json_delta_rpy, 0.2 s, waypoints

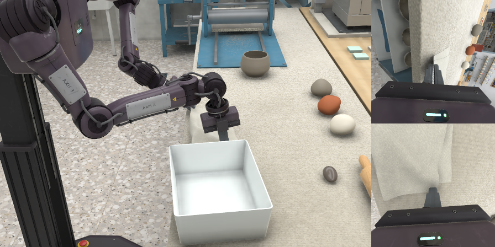R 532 -8 16, 17 0 -99, 97 17 17, 0. L 410 260 23, 78 0 -62, 62 0 78, 3. Camera 516 -1153 721, -8 88 -48, 100 7 -5

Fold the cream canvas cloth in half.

{"right": {"position": {"x": 0.0, "y": -0.2, "z": 4.0}, "rotation": {"roll": 0.0, "pitch": 0.3, "yaw": -0.1}}, "left": {"position": {"x": 0.3, "y": 0.2, "z": -0.2}, "rotation": {"roll": 0.1, "pitch": 0.6, "yaw": 0.1}, "grip": 0.09}}
